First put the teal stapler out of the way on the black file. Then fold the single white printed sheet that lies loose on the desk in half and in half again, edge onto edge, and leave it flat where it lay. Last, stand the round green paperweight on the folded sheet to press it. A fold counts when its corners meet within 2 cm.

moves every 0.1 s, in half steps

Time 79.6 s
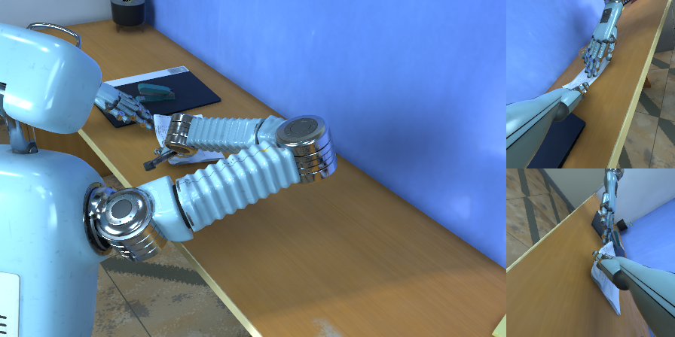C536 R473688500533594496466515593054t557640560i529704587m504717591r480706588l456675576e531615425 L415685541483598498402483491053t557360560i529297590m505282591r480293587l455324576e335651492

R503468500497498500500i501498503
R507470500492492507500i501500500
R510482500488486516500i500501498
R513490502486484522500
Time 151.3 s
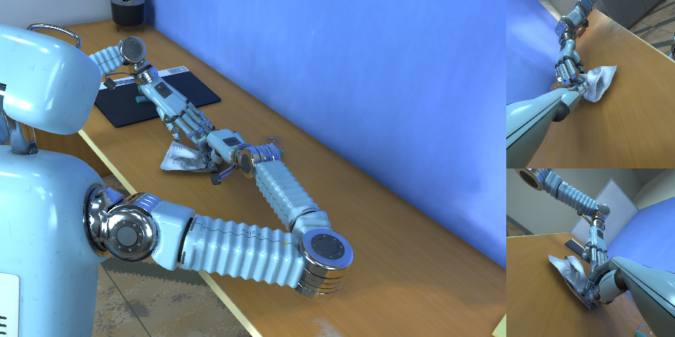C536 R488683506488596524455473585001t516583624i524601626m506600626r489597622l472600606e540653395 L460685536491597523415480549054t558360561i529295586m504282592r480294588l455325577e381645500

L502524501
R502510501 L502518501m501500500
L500504503m501500501
L498482503
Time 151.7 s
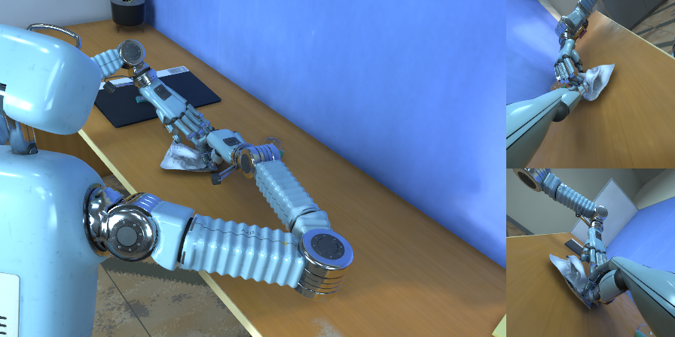C536 R488683506488596524455473585000t516583624i524600626m506600626r489597622l472600606e540653395 L460686536492597522415481550055t558360561i529294585m504282591r480294588l455325577e380647500

L488468503i501502503
L468472503i501502502
L459492505i500500501
L472516504i500499499
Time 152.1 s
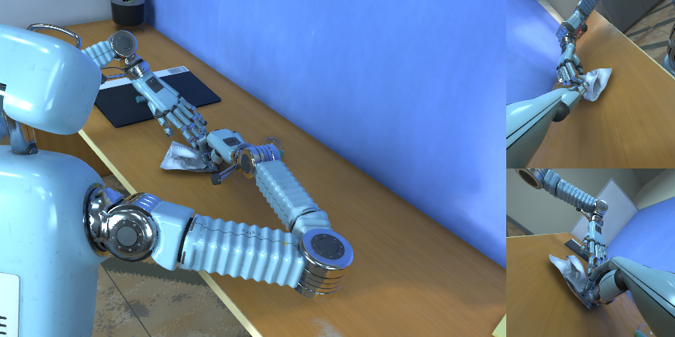C536 R488683506488596524455473585000t516583624i524600626m506600626r489597622l472600606e540653395 L454681537490597524415479549054t558360561i529296587m505282592r480294588l455325577e376645501

R503510500 L489530502
L497532500
L498526499e496506499
Li501499498e497500500
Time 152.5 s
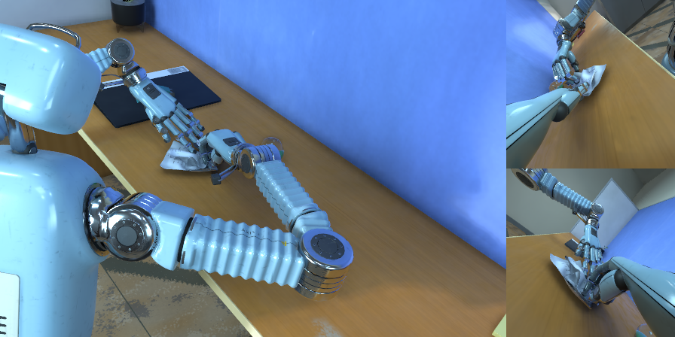C536 R488683506488596524455473585001t516583624i524600626m506600626r489597622l472600606e540653395 L452686537492597523415481549054t558360561i528296587m505282591r480294588l455325577e374648501

R502510501 L499504502
L498484503i502500498
L495464504i502500499
L489452504i501499497
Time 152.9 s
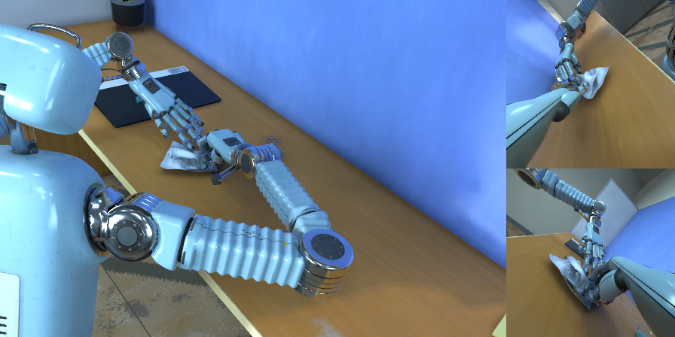C536 R488683506488596524455473585000t516583624i524600626m506600626r489597622l472600606e540653395 L452681538490597523415480549053t558360561i530297591m505282592r480294588l455325577e374646501

L480450507i500499497
L466452512
L458458513i500498497
L462466511
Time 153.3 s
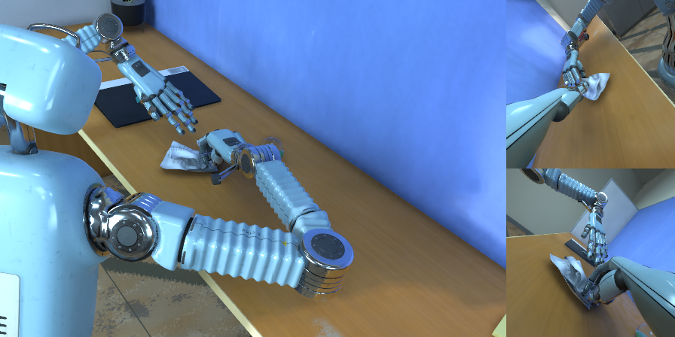C536 R488683506488596524455473585000t516583624i524600626m506600626r489597622l472600606e540653395 L444671540490597524415479549053t558360561i529298591m505282592r480294588l455325577e371640501

L475478507
L488490503
Li500499498
hold
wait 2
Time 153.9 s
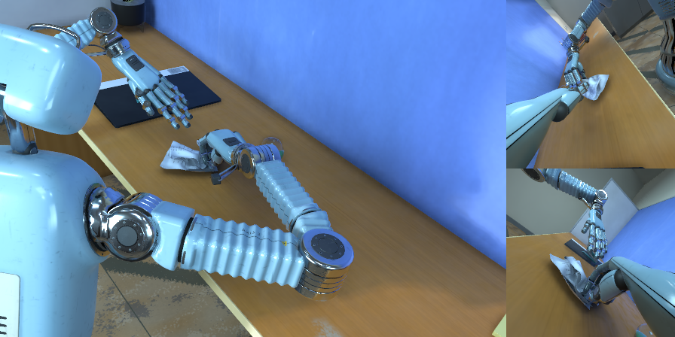C536 R488683506488596524455473585000t516583624i524600626m506600626r489597622l472600606e540653395 L442669541490597524415479549053t558360561i529296589m505282592r480294588l455325577e369639501

L510506473506500499500
L517512443512500497500e447522498
L514518434515498496500e439522495
L508524439512498497500e448522493
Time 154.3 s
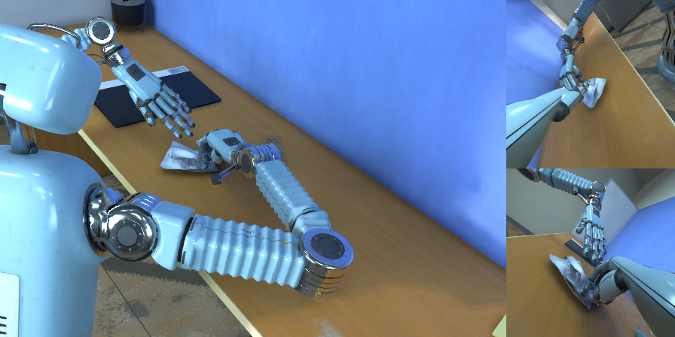C536 R488683506488596524455473585000t516583624i524600626m506600626r489597622l472600606e540653395 L444671531491594532415476546053t558360561i529296589m505282592r480294588l455325577e360642500

L499530454
L490534473
L486530482
L485522486
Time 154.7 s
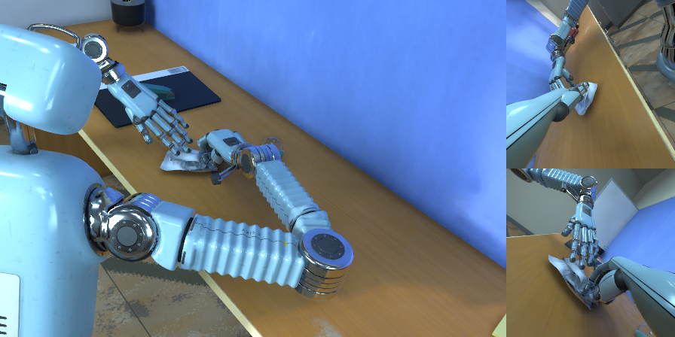C536 R488683506488596524455473585000t516583624i524600626m506600626r489597622l472600606e540653395 L443678524492594534414476545054t558360561i529296589m504282591r480294588l455325577e353647499

L486518489
L486520489
L487520490
L488520493m502501501
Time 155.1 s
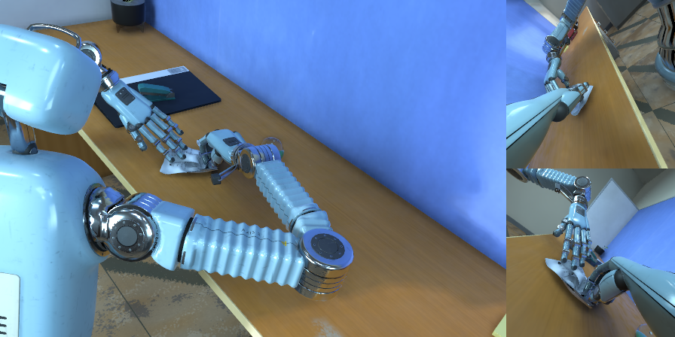C536 R488683506488596524455473585000t516583624i524600626m506600626r489597622l472600606e540653395 L440681522492594534414477546054t558360561i529296589m504281590r480294588l455325577e349650498

L491520496m502502502
L495520496i500499497
L497514498m502503504
Li501499496m502503505
